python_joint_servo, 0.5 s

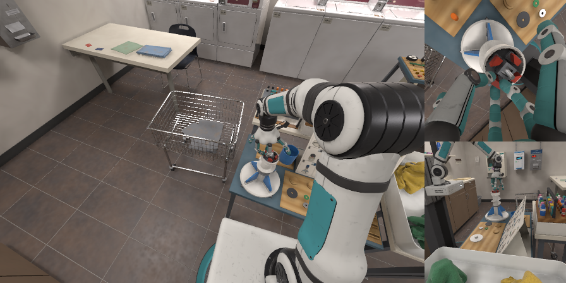R joints -17 24 108 -13 56 -139, 526 92 987, -8 -22 -97, -96 28 2, 11, tips 0 -12 147, 93 -30 143, 8 11 147, -9 12 146, -94 -30 143. Torso joints 705. Base. Camera 15 209 1644, 59 17 -79, 28 -96 0
arm.servo_j([-0.290, 0.424, 1.890, -0.224, 0.977, -2.434])
arm.gripper.move(0.011)
arm.move_thumb(0.000, -0.012, 0.147)
arm.move_index(0.093, -0.030, 0.143)
arm.move_middle(0.008, 0.011, 0.147)
arm.move_ring(-0.009, 0.012, 0.146)
arm.move_little(-0.094, -0.030, 0.143)
torso.move(0.705)
base.move(0.000, 0.000, 0.000)

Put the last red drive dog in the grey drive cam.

arm.servo_j([-0.254, 0.377, 1.961, -0.163, 0.865, -2.481])
arm.gripper.move(0.000)
arm.move_thumb(0.000, -0.008, 0.144)
arm.move_index(0.093, -0.031, 0.143)
arm.move_middle(0.001, 0.007, 0.143)
arm.move_ring(-0.002, 0.009, 0.143)
